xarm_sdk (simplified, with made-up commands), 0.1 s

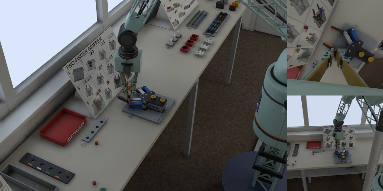R 721 297 886, 0 0 -100, -94 -34 0, 13. Base. Camera -1 1554 2105, 35 -68 -65, -89 -46 0
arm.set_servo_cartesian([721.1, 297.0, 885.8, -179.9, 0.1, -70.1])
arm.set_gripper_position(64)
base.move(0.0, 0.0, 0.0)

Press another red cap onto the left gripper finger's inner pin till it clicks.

arm.set_servo_cartesian([721.1, 297.2, 877.3, -179.8, 0.0, -70.1])
arm.set_gripper_position(0)
base.move(0.0, -0.1, 0.0)
